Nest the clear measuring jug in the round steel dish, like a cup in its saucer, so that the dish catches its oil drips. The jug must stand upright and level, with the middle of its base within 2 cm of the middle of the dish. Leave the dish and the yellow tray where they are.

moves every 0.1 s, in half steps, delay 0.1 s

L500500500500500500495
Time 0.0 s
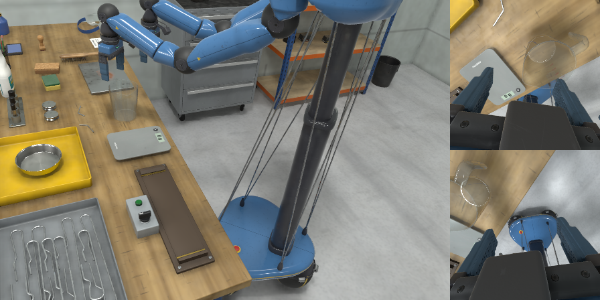C538 R442691638500600500535500594094e519655640 L413690592500600500535500594094e485654566

L500502500501502504500
L500506500506504509489
R502498499 L500508500509506512500
L500510500510508513495
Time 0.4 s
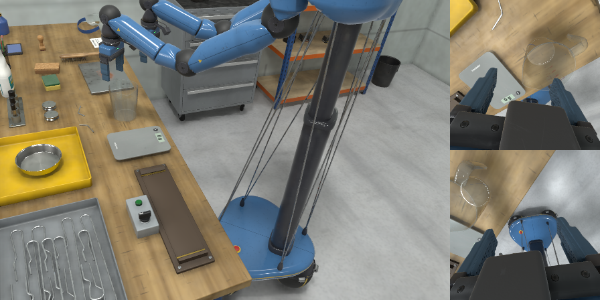C538 R442691639500600500535500594094e519655640 L413691592496600503537499593083e486656565

L498512501510508515500
L499512503513508516494
L499514503514510518500
L498516501514510520495
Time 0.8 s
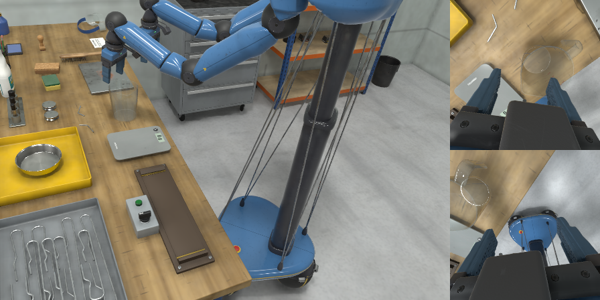C538 R442691638500600500535500594094e519655640 L413694593484598512543495590072e492663562

L496516501515510522500
L497514503515512522494
L499514503517512521500
L498514501517510521495
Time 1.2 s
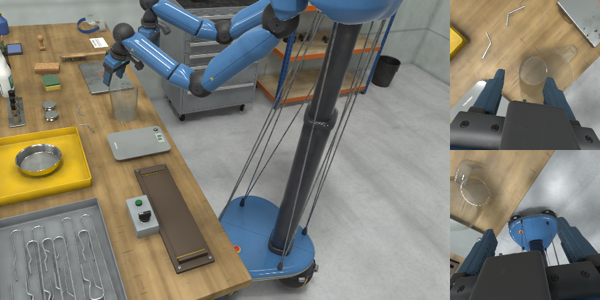C538 R442691638500600500535500594094e519655640 L412697593471592526552493585061e499672557

L498514501514510520500
L499512503514510520494
L501512502514510520500
L501512504514510520495
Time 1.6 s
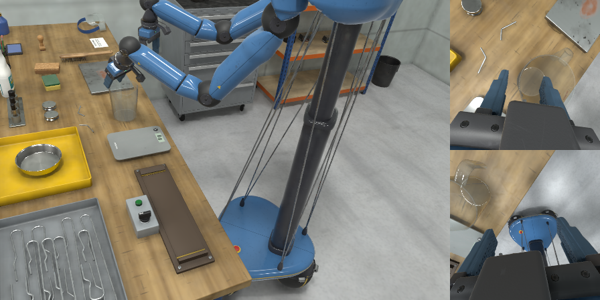C538 R442691638500600500535500594094e519655640 L412700594460583539560492580050e507678552

L500512504514510518500
L501510502511508517495
L500508500510508515500
L501508502509506512500
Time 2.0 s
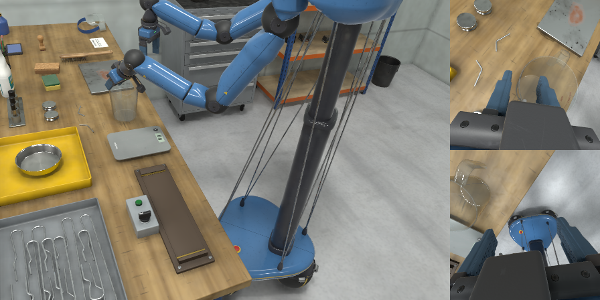C538 R442691638500600500535500594094e519655640 L412703594452573549566493575040e514682549

L501504502507504508500
L500502500
hold
hold
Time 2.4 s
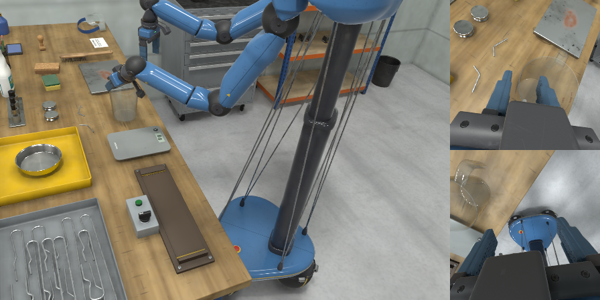C538 R442691638500600500535500594094e519655640 L411704594450568554569493572040e517684547

L500500500
L499506503
L498512505
L494518507
L492524507498500501500
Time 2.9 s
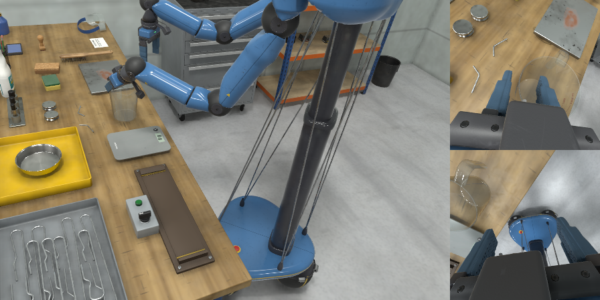C538 R442691638500600500535500594094e519655640 L411705595450568554569493573040e517684548

L493526509
L493526509
L493526509
L495524509
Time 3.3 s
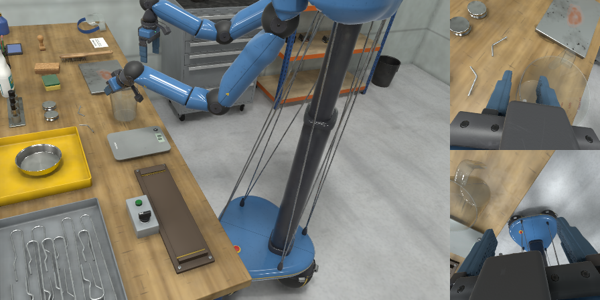C538 R442691638500600500535500594094e519655640 L409711597450568553569494573040e516683548

L496520506
L495514504
L497508503
hold
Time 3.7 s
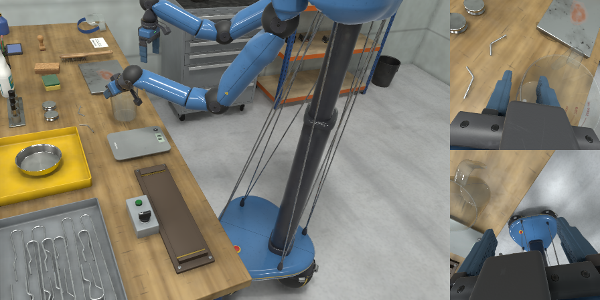C538 R442691638500600500535500594094e519655640 L408716598450568553569494572040e515683549

hold
L502498499500500500460
hold
hold
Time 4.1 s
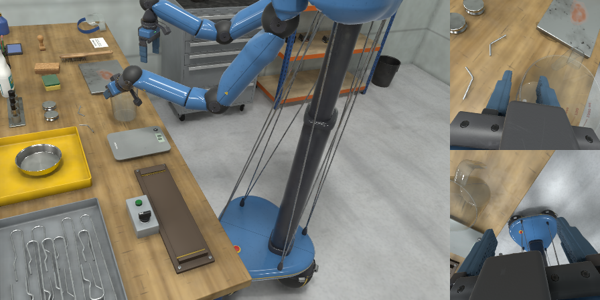C538 R442691638500600500535500594094e519655640 L408716599450568553569494572039e515683549

hold
hold
hold
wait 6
L500492500
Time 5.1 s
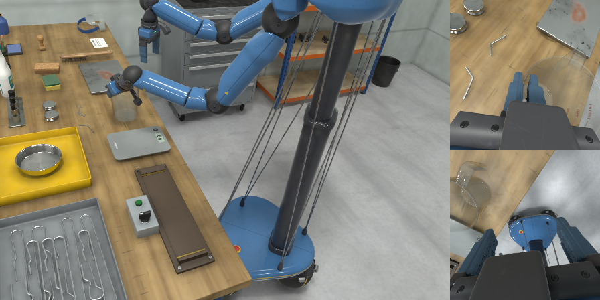C538 R442691638500600500535500594094e519655640 L408716599450568553569494573011e515683549

L500482500
L500472500
L500468500
L501464497
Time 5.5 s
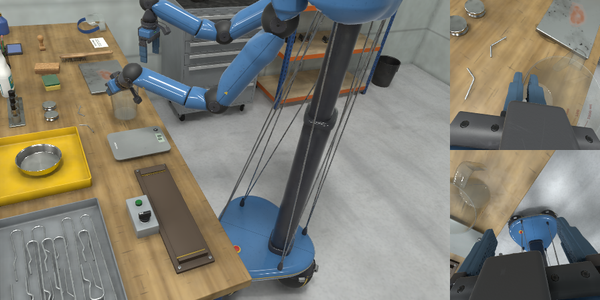C538 R442691638500600500535500594094e519655640 L408713599450569553569494573011e515683549

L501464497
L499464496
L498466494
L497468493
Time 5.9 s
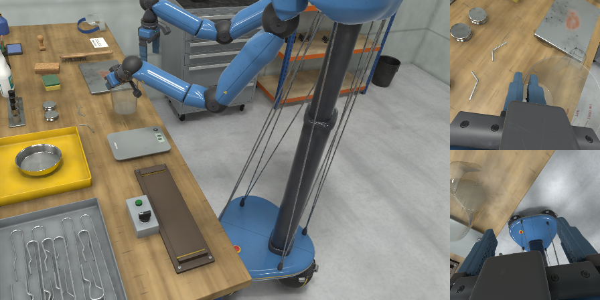C538 R442691638500600500535500594094e519655640 L408705598450568553569494573011e513682549

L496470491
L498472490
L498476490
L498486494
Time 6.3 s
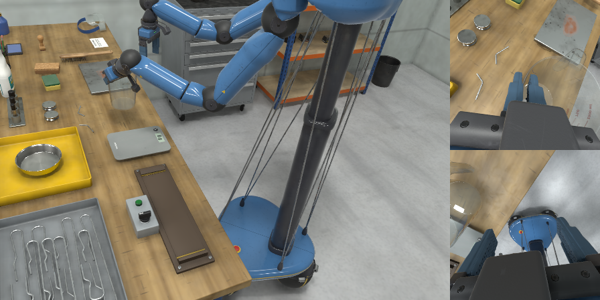C538 R442691638500600500535500594094e519655640 L407699596450568553569494573011e511681549

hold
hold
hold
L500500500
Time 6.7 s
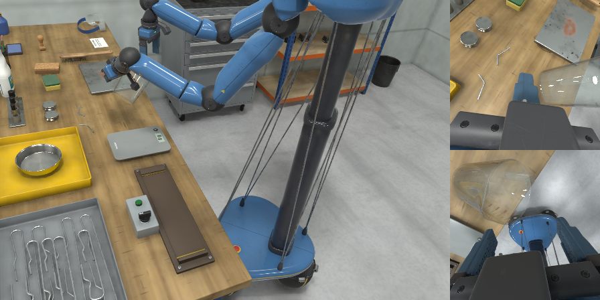C538 R442691638500600500535500594094e519655640 L406697595450568553569494573000e511681549

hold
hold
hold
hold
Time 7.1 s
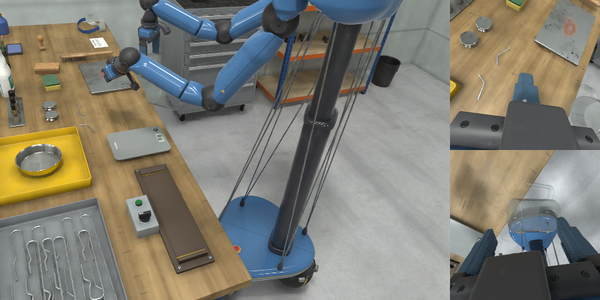C538 R442691638500600500535500594094e519655640 L406697595450568553569494573000e511681549

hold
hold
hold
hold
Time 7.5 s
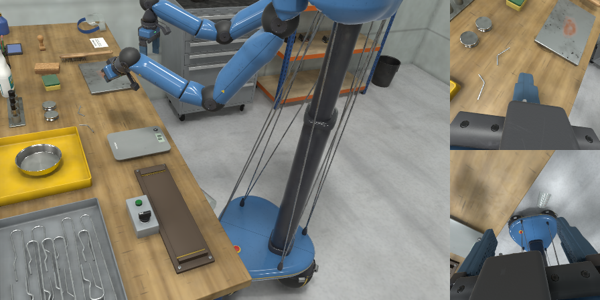C538 R442691638500600500535500594094e519655640 L406697595450568553569494573000e511681549

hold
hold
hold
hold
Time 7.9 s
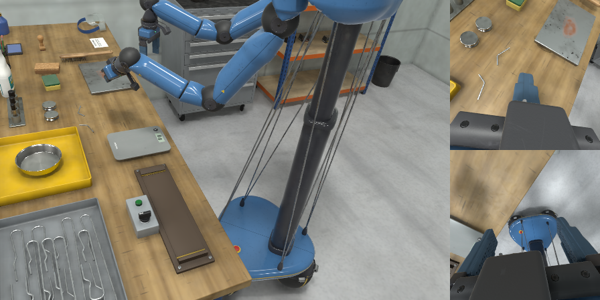C538 R442691638500600500535500594094e519655640 L406697595450568553569494573000e511681549

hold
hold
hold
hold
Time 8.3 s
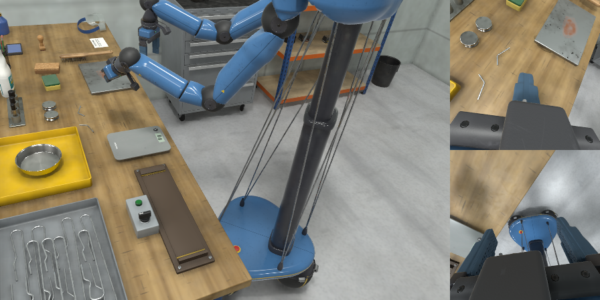C538 R442691638500600500535500594094e519655640 L406697595450568553569494573000e511681549

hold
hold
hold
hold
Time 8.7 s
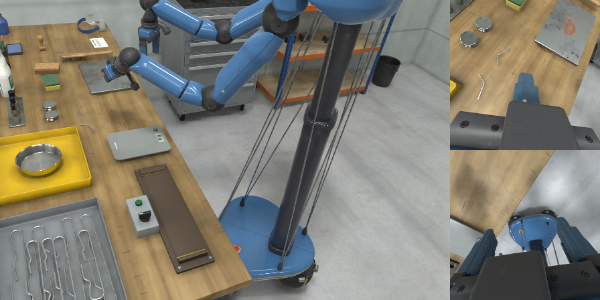C538 R442691638500600500535500594094e519655640 L406697595450568553569494573000e511681549

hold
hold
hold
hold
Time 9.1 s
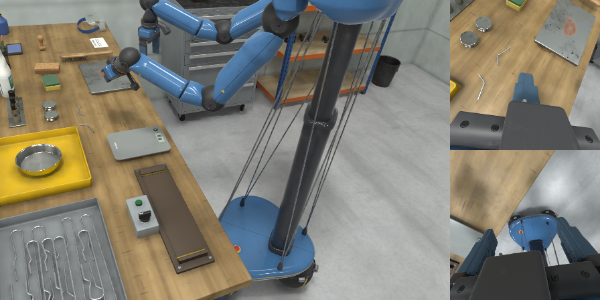C538 R442691638500600500535500594094e519655640 L406697595450568553569494573000e511681549

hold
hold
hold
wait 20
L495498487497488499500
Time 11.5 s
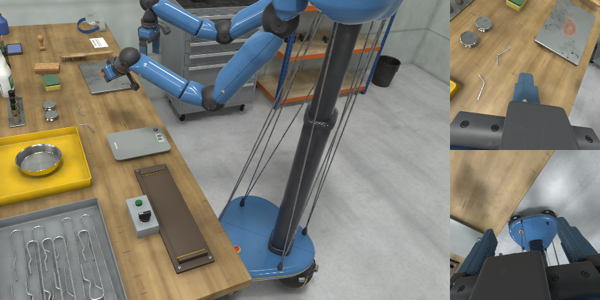C538 R442691638500600500535500594094e519655640 L406697595450568553569494573000e511681549

L489500472496474495514
L488502464495470493507
L489502461495472493500
L487502458495472493500
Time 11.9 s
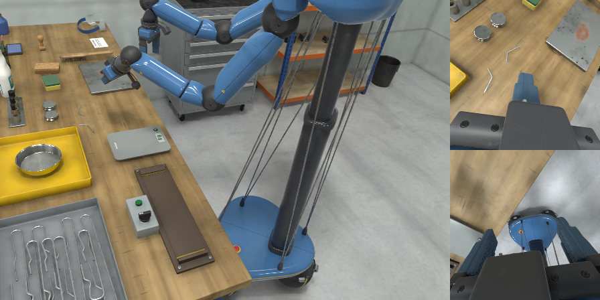C538 R442691638500600500535500594094e519655640 L404697590445571543557494582004e511681549

L484502455494470491494
L485502452494470491500
L486502449495470493505
L486502448497470493500
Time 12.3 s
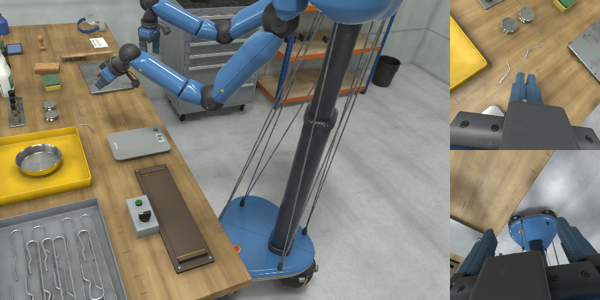C538 R442691638500600500535500594094e519655640 L401698580441576528536495593006e509680549

L488502447496470491500
L491502444496472491500
L490500442499472492503
L489500440499470492500
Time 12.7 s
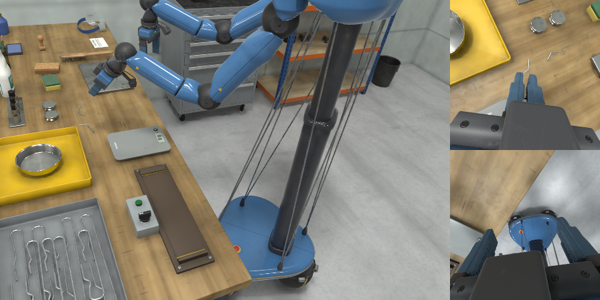C538 R442691638500600500535500594094e519655640 L398699568442580512514495599008e507678548

L493502438499470492500
L494502436499470492500
L495504433500470489503
L495504433501472491500
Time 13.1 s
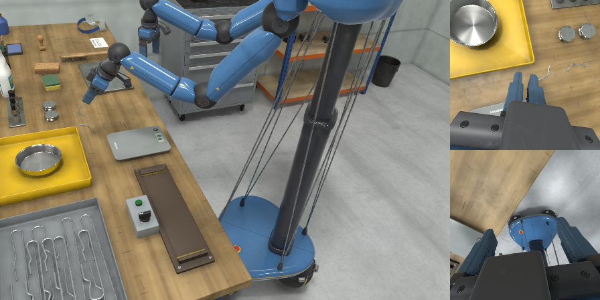C538 R442691638500600500535500594094e519655640 L396699554446584499491495599011e503676546

L496502431501472491500
L500500429501470491500
L502502430501470491503
L502502430502470493500
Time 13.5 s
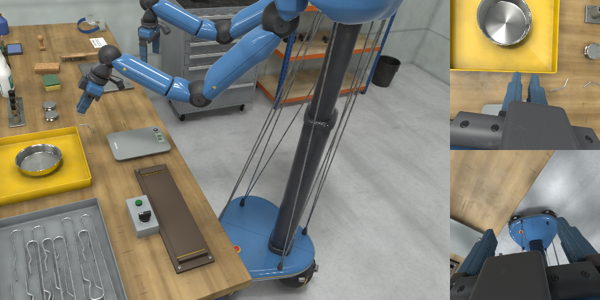C538 R442691638500600500535500594094e519655640 L395700539454588488469496595014e498673542

L503502432503470492500
L507500431503470492500
L509502432503472492503
L509502432505472491500
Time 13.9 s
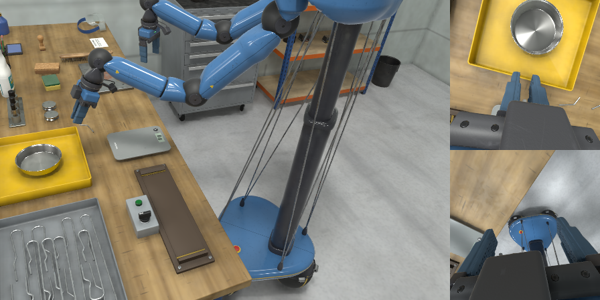C538 R442691638500600500535500594094e519655640 L396701523463591480447497585017e494670538

L513502430505470491500
L513500430504470494500
L515500434504470494503
L517500435506470493500
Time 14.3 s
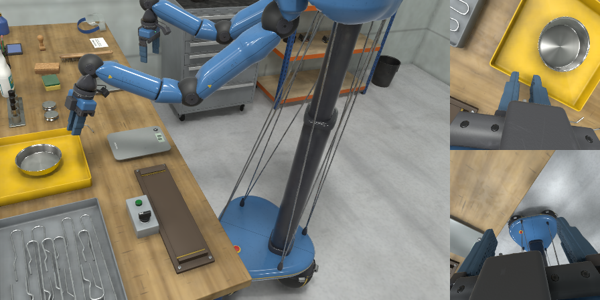C538 R442691638500600500535500594094e519655640 L398701508473593477429497571020e491666532

L517502435507472495500
L517502435507472495500
L520502436507470495504
L521500440507470495500
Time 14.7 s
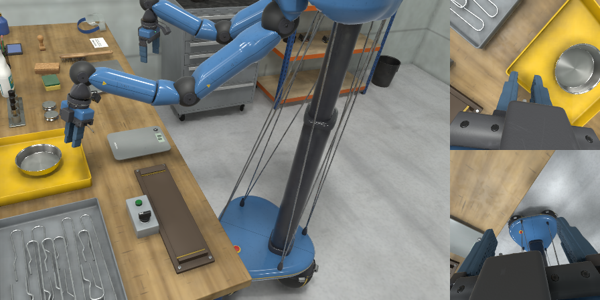C538 R442691638500600500535500594094e519655640 L401702493483596476415498553023e488662525

L522500442509470494500
L522500442509470496500
L525502443507472497503
L524502447507472497500
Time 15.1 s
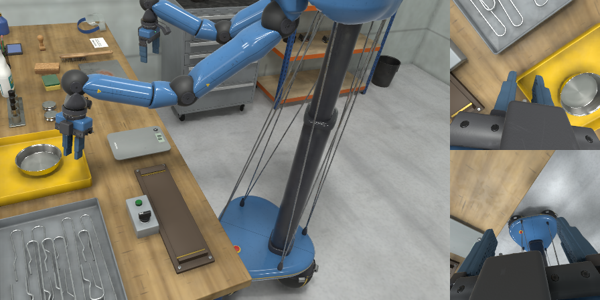C538 R442691638500600500535500594094e519655640 L406702480491598480405498531027e486657517

L525502449507470497500
L524500452508470499500
L525500454508470499503
L524500456508472499500
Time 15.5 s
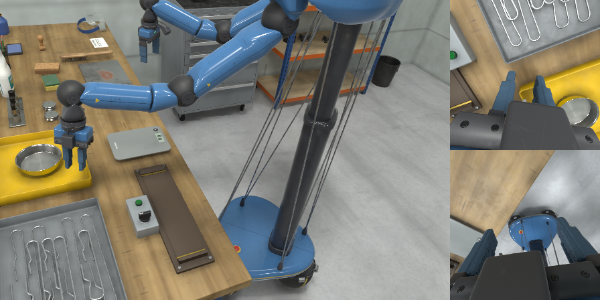C538 R442691638500600500535500594094e519655640 L411703468497599484400499509030e486653509

L522500457509472501500
L522498459509470501500
L522498463509470501503
L520500468509470501500
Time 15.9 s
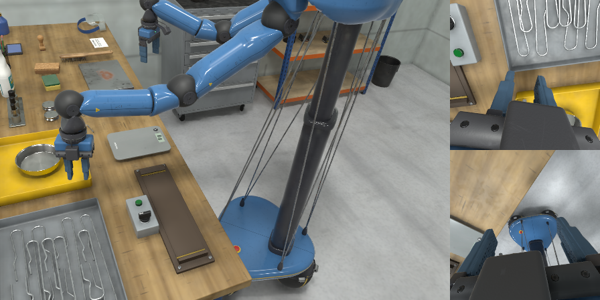C538 R442691638500600500535500594094e519655640 L416703458501600491401499486033e486648502

L521500470507470502500
L518500474508472503500
L515500477508474503500
L509498486504484500500
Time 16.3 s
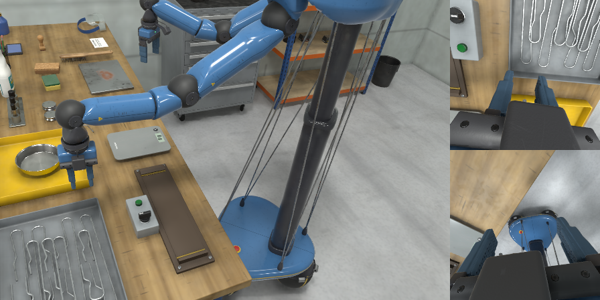C538 R442691638500600500535500594094e519655640 L420703452501600498407500464036e487645496

L505498496502494499505
hold
hold
L500500500
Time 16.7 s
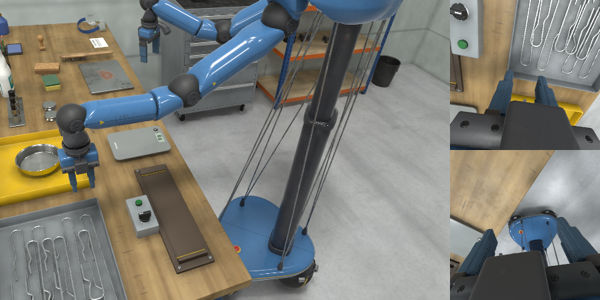C538 R442691638500600500535500594094e519655640 L422703450500600500410500457036e488644495

L500500500500500500504
L500500500500500500497
hold
hold
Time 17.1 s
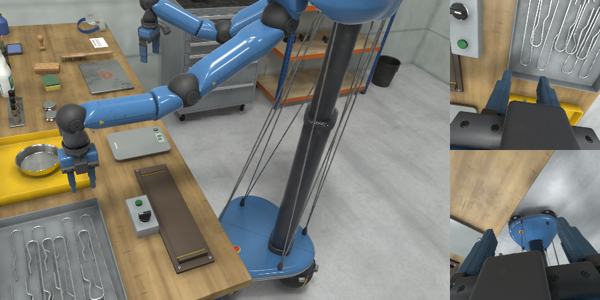C538 R442691638500600500535500594094e519655640 L421703450500600500410500457041e488643495

L507498495500500500489
L513498489500500500481
L517500483
L519500482500500500493
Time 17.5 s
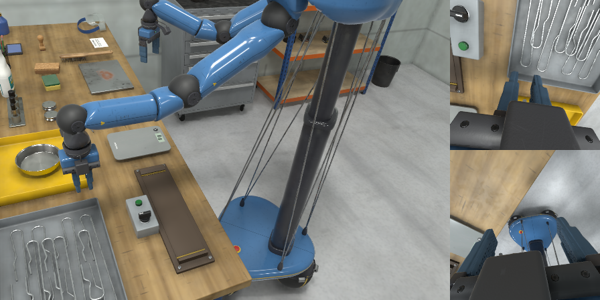C538 R442691638500600500535500594094e519655640 L423703449500600500410500457019e488644494

L520500481
L519500482
L515498483
L512498487500498500500
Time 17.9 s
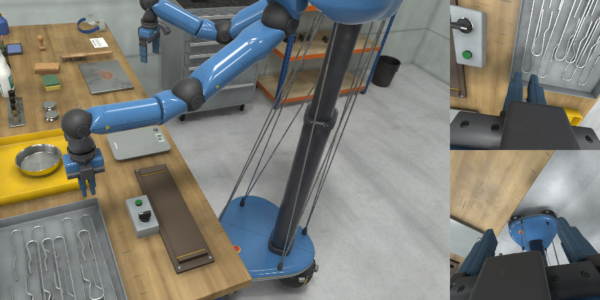C538 R442691638500600500535500594094e519655640 L427703444500600500410500457012e491646492

L508498493
hold
hold
hold
R500506500e500508500 L500508500e501510502
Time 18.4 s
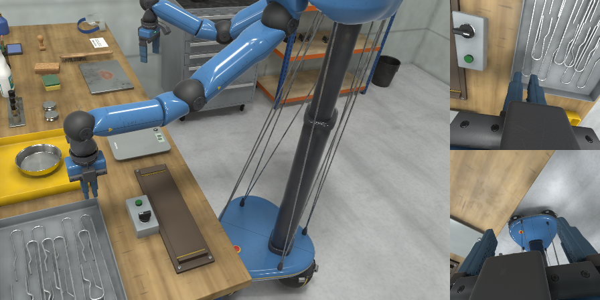C538 R442691638500600500535500594094e519655640 L428703443500600500410500456012e491646491

R500520500e500520500 L500520500e501524502
R500534500e500534500 L500534500e501538502
R500544500e502544499 L500544500e501544502
R500554500e503548501 L500554500e501546502
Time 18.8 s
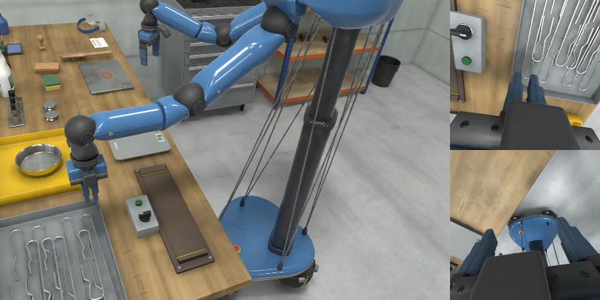C538 R442695638500600500535500594094e519660640 L428708443500600500410500456012e492650491

R500554500e503546501 L500552500e501544502
R502546499e502544499 L500544500e501544502
R503540501e500542500 L500540500e501544502
R503540501e500542500 L502542499e501544502
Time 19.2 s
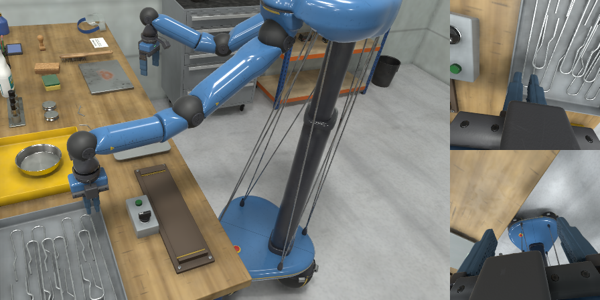C538 R442707638500600500535500594094e519670640 L428719443500600500410500456012e492660491

R500540500e500542500 L500540500e501544502
R500544500e500542500 L500542500e500544500
R500544500e500542500 L500542500e500544500
R500536500e500540500 L500536500e501544502
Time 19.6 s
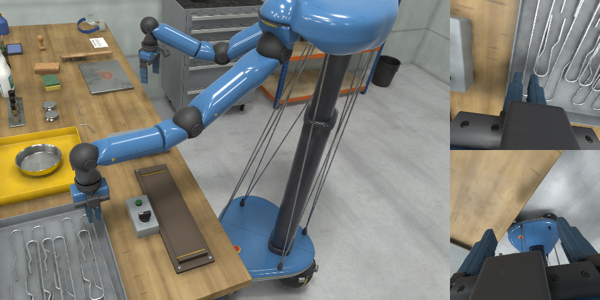C538 R442716638500600500535500594094e519680640 L428729443500600500410500456012e492670491

R500522500e497534499 L500522500e500538500
L500508500
hold
hold
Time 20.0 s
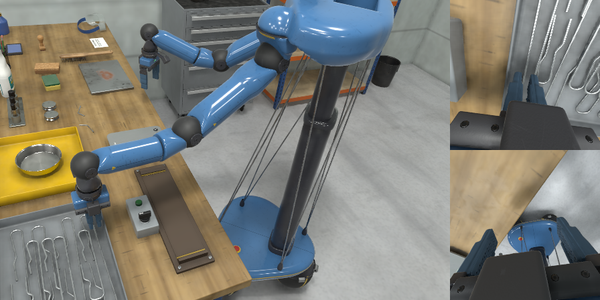C538 R442722638500600500535500594094e519687640 L428734443500600500410500456012e491677491

L503502501
hold
hold
hold
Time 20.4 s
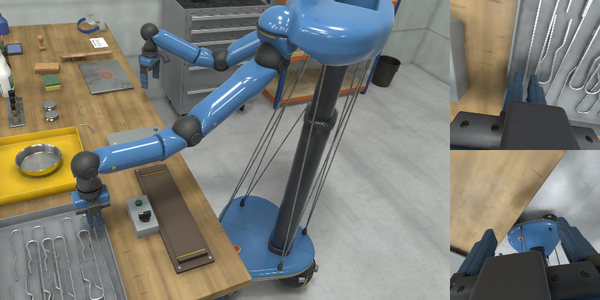C538 R442722638500600500535500594094e519687640 L428734443500600500410500456012e491677491

R502502499
L502502499
R500504500
R500504500 L500504500
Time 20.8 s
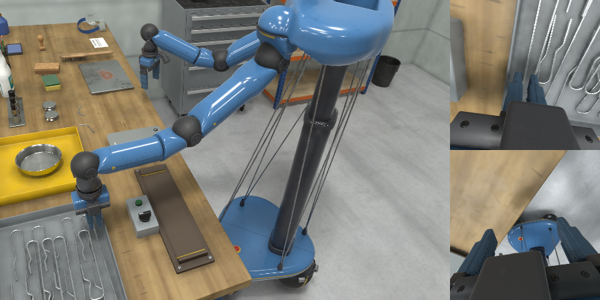C538 R443722638500600500535500594094e519687640 L428735443500600500410500456012e491677491

R501504502e500508500 L500506500e501512502
R501506502 L500506500
R500506500 L501506502
R500506500e500506500 L500506500e501510502
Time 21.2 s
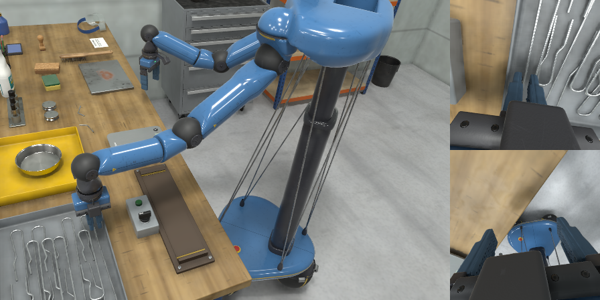C538 R443723639500600500535500594094e519688640 L428736443500600500410500456012e492679491

R502508499 L500508500
R500508500e500510500 L500508500e500512500
R500508500 L500508500
R500510500e500510500 L503510501e503514501
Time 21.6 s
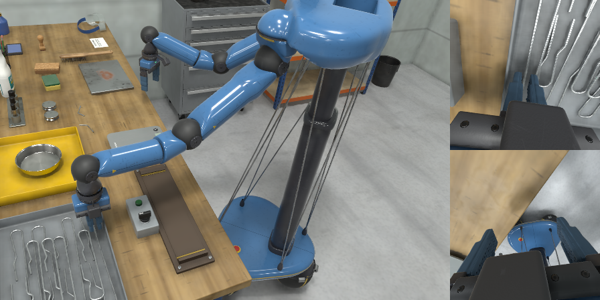C538 R442725638500600500535500594094e519690640 L428737442500600500410500456012e491680491

R500508500 L500508500
R502510499e500510500 L500510500e501512502
R502510499 L500508500
R500510500e500512500 L503510501e503514501
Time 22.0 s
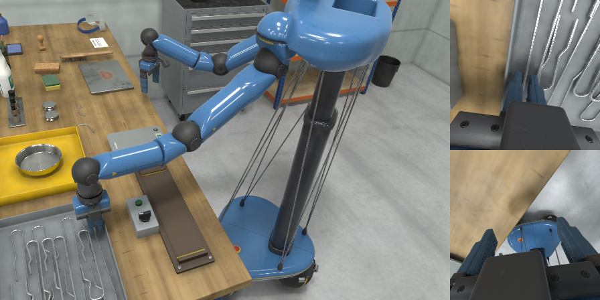C538 R442727638500600500535500594094e519692640 L428740443500600500410500456012e491682491

R500508500 L500508500
R501510502e500510500 L500510500e500512500
R500508500 L500508500
R500508500e500510500 L502508499e503514501
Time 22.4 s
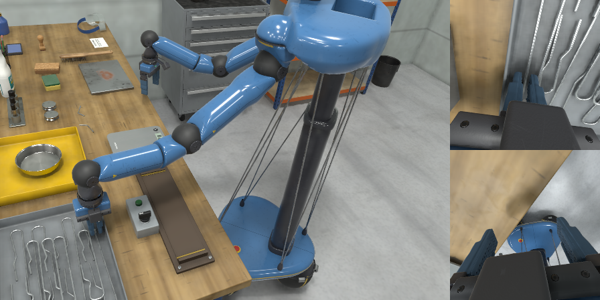C538 R442730638500600500535500594094e519694640 L428742443500600500410500456012e491685491

R500508500 L500506500
R503508501 L500508500
R502506499e500508500 L500506500e501510502
R500506500 L503506501
